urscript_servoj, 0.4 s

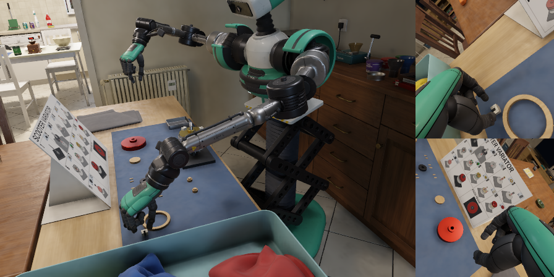R joints 148 84 -117 117 94 -69 14, 490 -308 263, 0 0 -100, 94 35 0, 11, tips 15 28 125, 15 65 126, 7 43 74, -10 40 66, -21 40 59. L joints 96 34 -98 45 100 -41 -9, 743 285 44, 0 1 -100, -96 29 0, 11, tips 15 -28 124, 15 -65 126, 6 -44 74, -10 -41 66, -22 -39 59. Torso joints 177. Base. Camera 913 922 572, -47 -78 -43, -84 54 -6
servoj([2.5803, 1.4704, -2.0376, 2.0492, 1.6397, -1.2000, 0.2429]) # right
rq_move(225) # right
set_thumb([0.015, 0.028, 0.125]) # right
set_index([0.015, 0.065, 0.126]) # right
set_middle([0.007, 0.043, 0.074]) # right
set_ring([-0.010, 0.040, 0.066]) # right
set_little([-0.021, 0.040, 0.059]) # right
servoj([1.6735, 0.5938, -1.7182, 0.7861, 1.7440, -0.7206, -0.1564]) # left
rq_move(224) # left
set_thumb([0.015, -0.028, 0.124]) # left
set_index([0.015, -0.065, 0.126]) # left
set_middle([0.006, -0.044, 0.074]) # left
set_ring([-0.010, -0.041, 0.066]) # left
set_little([-0.022, -0.039, 0.059]) # left
set_torso([0.177])
set_base([0.000, 0.000, 0.0000])

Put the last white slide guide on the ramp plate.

set_index([0.015, 0.064, 0.126]) # right
set_middle([0.006, 0.043, 0.074]) # right
set_ring([-0.010, 0.040, 0.065]) # right
servoj([1.6614, 0.6037, -1.7319, 0.8113, 1.7172, -0.6938, -0.1090]) # left
rq_move(225) # left
set_ring([-0.010, -0.041, 0.065]) # left
set_little([-0.021, -0.039, 0.059]) # left
set_base([0.000, 0.000, 0.0001])
